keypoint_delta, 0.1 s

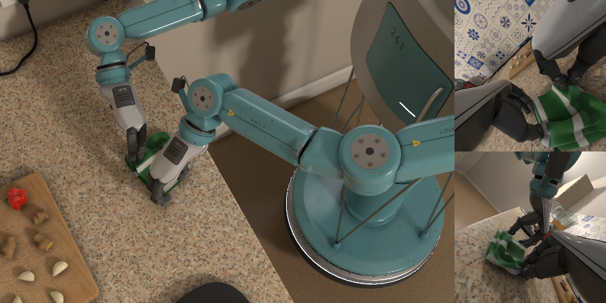R -123 1169 569, 3 90 -44, 34 -42 -84, 0, tips 14 39 126, 21 52 126, 4 50 126. L -53 1178 508, 4 100 -6, 65 2 76, 33, tips 15 -23 125, 21 -71 125, 4 -71 125. Camera 2094, 4 90 44, 100 -4 0

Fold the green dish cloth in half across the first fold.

R499498501498502505501498497t501499498i500505500m501506499 L500503501504501503498501496t503503500i500500500m500499500
